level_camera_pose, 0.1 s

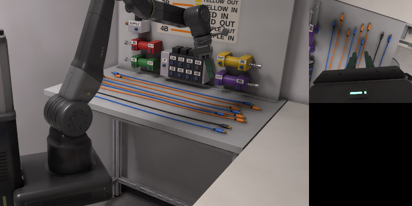R 232 401 1382, 30 95 -6, -19 -1 -98, 24. Base. Camera 565, 1 36 93, 100 -4 0
R558600596530595494481499402024 B500500500

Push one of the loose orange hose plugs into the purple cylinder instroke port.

R568606599536593488468500405024
